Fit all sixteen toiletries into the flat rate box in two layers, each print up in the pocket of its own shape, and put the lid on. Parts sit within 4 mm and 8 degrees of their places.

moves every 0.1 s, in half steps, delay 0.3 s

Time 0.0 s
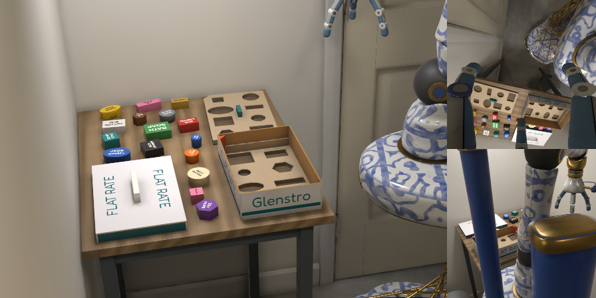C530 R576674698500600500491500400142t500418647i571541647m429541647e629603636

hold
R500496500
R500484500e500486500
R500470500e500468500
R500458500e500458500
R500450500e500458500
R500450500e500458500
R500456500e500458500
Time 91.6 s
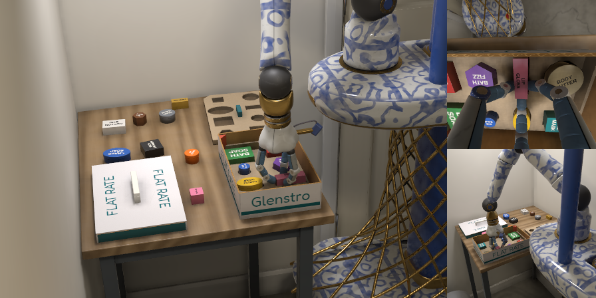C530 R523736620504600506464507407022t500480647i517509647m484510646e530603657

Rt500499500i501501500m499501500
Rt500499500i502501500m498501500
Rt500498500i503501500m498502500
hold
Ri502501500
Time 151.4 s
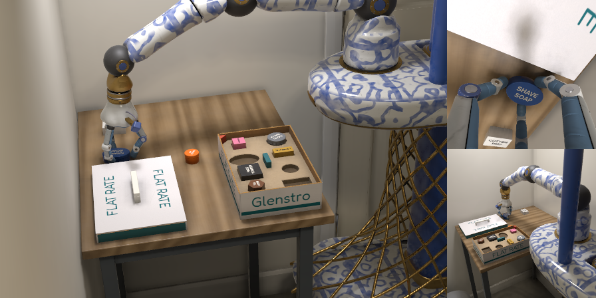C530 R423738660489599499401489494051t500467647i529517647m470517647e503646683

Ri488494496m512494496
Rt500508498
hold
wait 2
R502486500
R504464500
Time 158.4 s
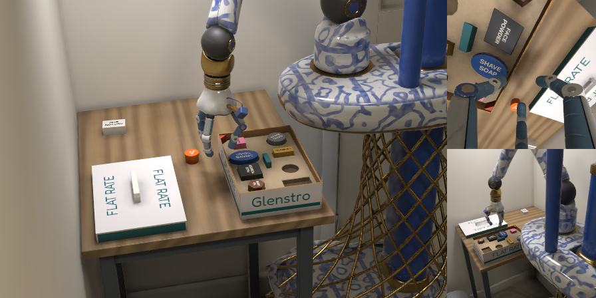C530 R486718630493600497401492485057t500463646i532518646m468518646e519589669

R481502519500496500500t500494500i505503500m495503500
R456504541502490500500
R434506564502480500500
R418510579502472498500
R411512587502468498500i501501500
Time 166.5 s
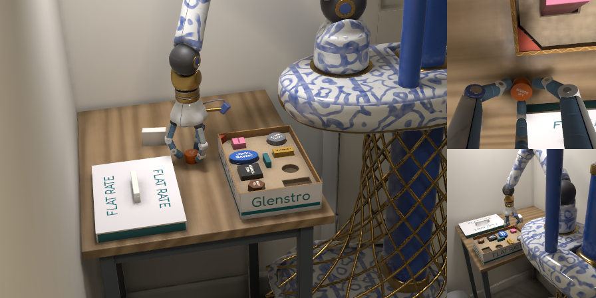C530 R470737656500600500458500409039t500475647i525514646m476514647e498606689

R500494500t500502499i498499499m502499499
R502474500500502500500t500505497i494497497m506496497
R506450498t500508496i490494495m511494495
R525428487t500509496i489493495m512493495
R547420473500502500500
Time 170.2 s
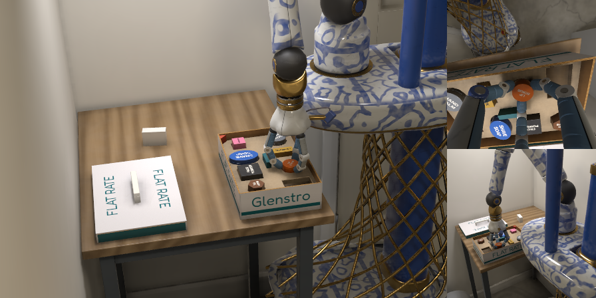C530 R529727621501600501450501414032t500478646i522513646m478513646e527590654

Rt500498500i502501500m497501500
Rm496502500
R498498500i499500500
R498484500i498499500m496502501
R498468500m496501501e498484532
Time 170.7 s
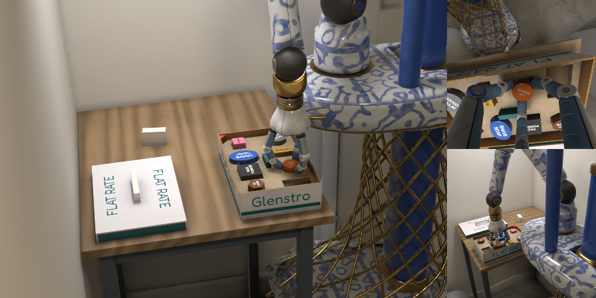C530 R529727621501600501450501414038t500475647i525514646m477514646e527590654

R500460502t500497500m499499501e502480538
R500462500i501500500m502498500e506482534
R502478500
R500492500
hold
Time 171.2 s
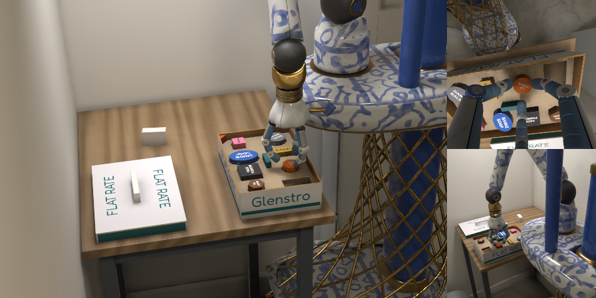C530 R528720622501600501449501414040t500473647i524513646m473516647e528586661

hold
R477496519498498500500t500502500i498499500m502499500
R448492541498494500500t500503499i496498499m504498499
R421494563498490500500t500502500i499500500m502499500
R404498578496486500500t500502499i497499499m503498499
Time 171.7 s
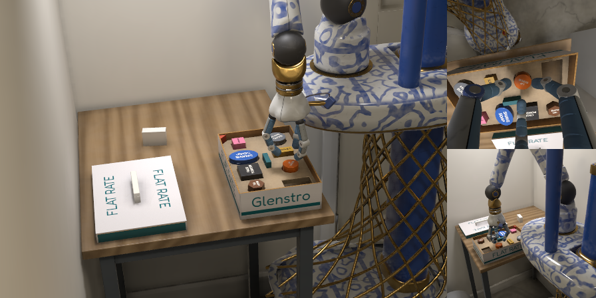C530 R529718621501600501449501414041t500472647i525514646m475514647e528585662

R397502586494482502500t500505499i494497498m506496498
R395506588494480502500t500500501i500500501m499500501
R393510586494480502500t500498501m498501501
R393512586494478502500
R393512588494478504500t500499500
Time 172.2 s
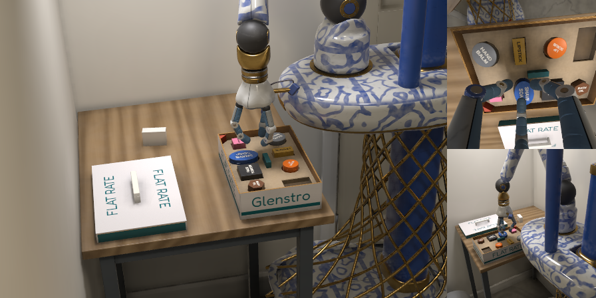C530 R508717638501600497459498409031t500476646i521512645m480512645e521585680

R393512588494478504500e470544598
R393514586494478504500e474552598
R395516586494478504500e477558589
R397516586494480506500e478562579
R398516582496482506500
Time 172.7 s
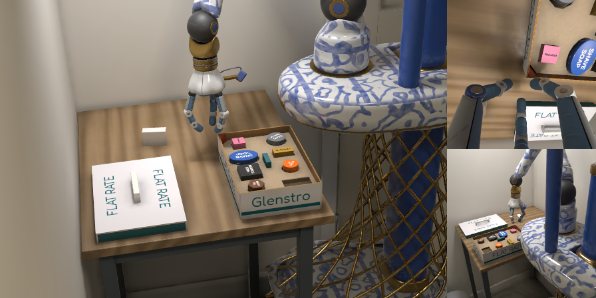C530 R479721662501600491479492403035t500474647i522513647m478512646e510594706

R410516571496486504500
R425516558498490502500
R446512541500494504500
R465508526500498504500
R483504511
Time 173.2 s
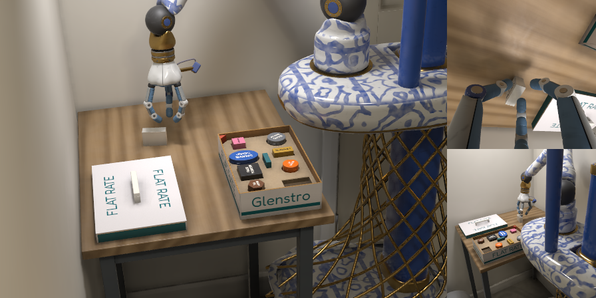C530 R450725686501599485497485401035t500474647i522513647m478513646e504614728

hold
hold
hold
R504512500
R506524502500498500500
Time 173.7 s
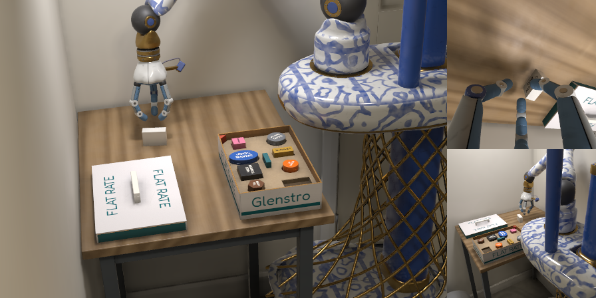C530 R444727691500599485499485401035t500474647i522513647m478513646e503617730

R504528500
R500526496
R500520492
R501510490
R501500486
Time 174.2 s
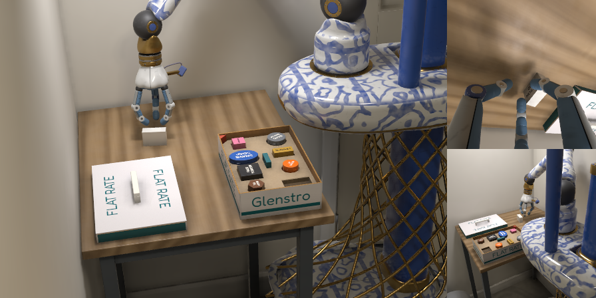C530 R445732691500599485500485401035t500474647i522513647m478513646e501620729

R501494482
R499490480
R499490482
R501492482
R501492482
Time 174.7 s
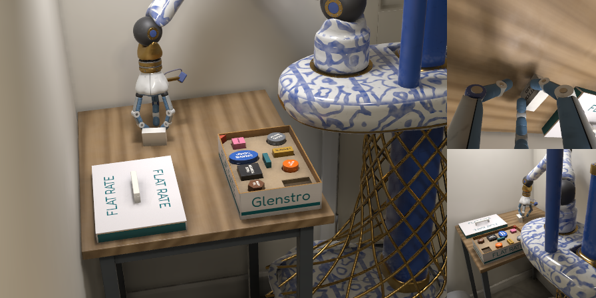C530 R445733688500599485500485401035t500474647i522513647m478513646e500620728

R501494482
R501496482
R499496482
R499494484
R499486486
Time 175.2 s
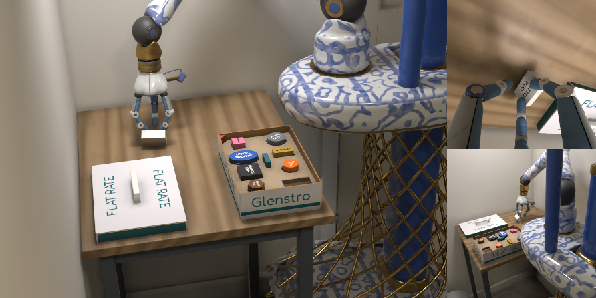C530 R445731683500599485500485401035t500474647i522513647m478513646e499618725

R501478488
R502484492
R500494496
hold
hold
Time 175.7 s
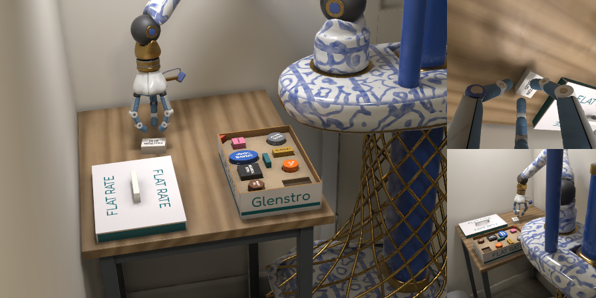C530 R444728678500599485500485401035t500474647i522513647m478513646e499616722

hold
hold
R502500502
hold
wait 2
R497502490504516498500t500495500i505503500m495503500e493500486
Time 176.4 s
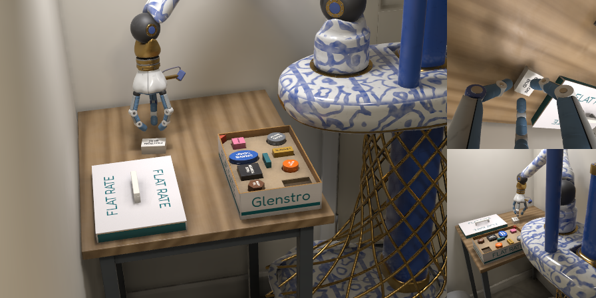C530 R445728678500599485500485401035t500474647i522513647m478513646e499616722

R497506482510534495500t500489500i510506500m490506500
R495508476514550495500t500485500i514508500m486508500
R495508474516558495500t500488500
R495508478516552497500
R497508482512538499500
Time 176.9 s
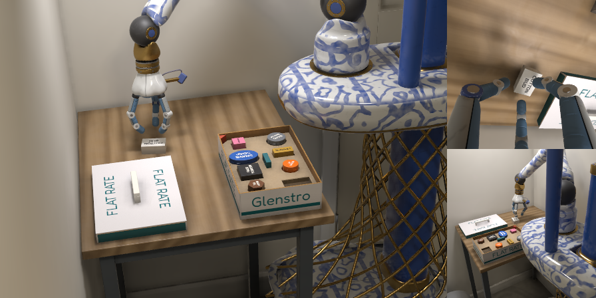C530 R444729675500600491477491403055t500464647i530518647m469517647e497615715

R497504488506522500500m499501500
hold
hold
hold
R500522500t500503500i497498500m502499500
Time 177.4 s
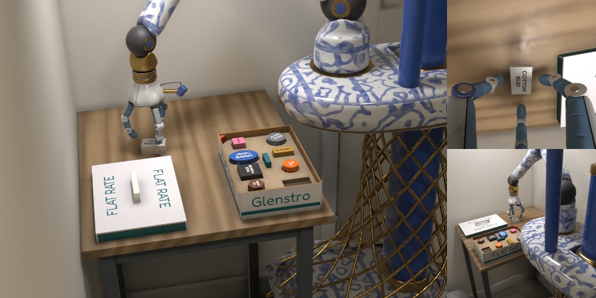C530 R443730672500600500449500414069t500457647i537521647m463521647e494614704

R500542502t500505500i495497500m504498500
R500538500t500505500
R500520500t500505500i495497500m504497500
Rt500505500i495497500m504497500
R500502500t500505500i495497500m504497500
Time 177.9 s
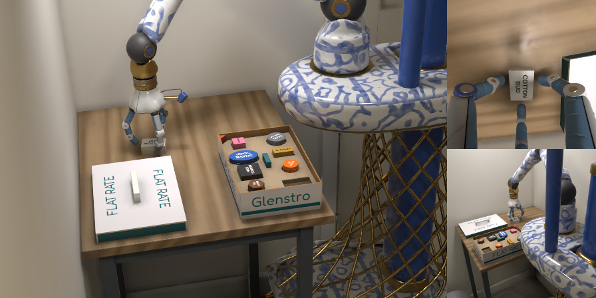C530 R443736672500600500449500414063t500461647i534519647m465520647e493616704

Rt500505500i495497500m505498500
Rt500505500i495497500m505498500
Rt500501500i499499500m505498500
Rt500503499i495497498m503498499
Rt500507497i491495496m507495497
R500496500t500508497i490494496m507495497
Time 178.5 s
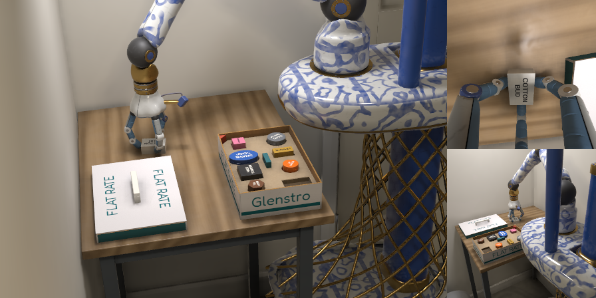C530 R443738672500600500450500414049t500468647i527516647m471517647e492618703

R504472498i492494497
R512448493i493493497m504498499
R537436474498498500500i493492497m503499499e530450502
R563434452496496498500
R587444437496494498500
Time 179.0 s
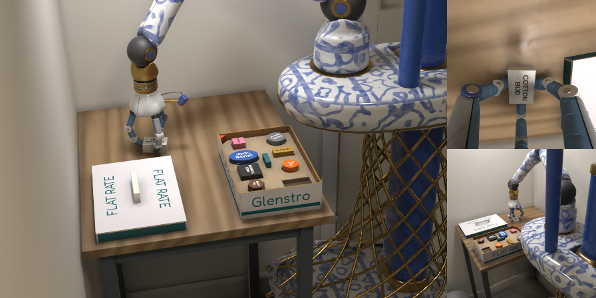C530 R443735671500600500449500414043t500469646i525516646m475513645e493616703

R598458428494494496500i494491497
R604470424492494496500
R604476424492494496500
R606480422492492496500
R606484420490492497500
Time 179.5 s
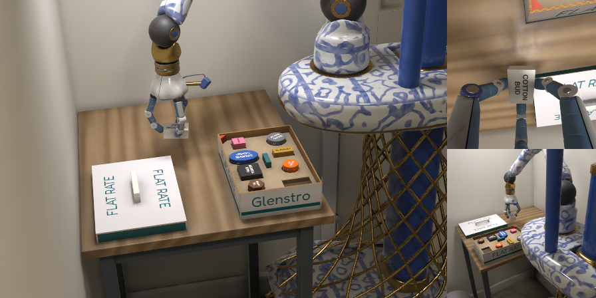C530 R461720658500600496453497412042t500469646i525515646m476514645e503600700

R608488422490492497500
R608490422492492498500i494492497m502500500
R608492420492492498500
R608496422490494497500
R606498424492494496500e525490444
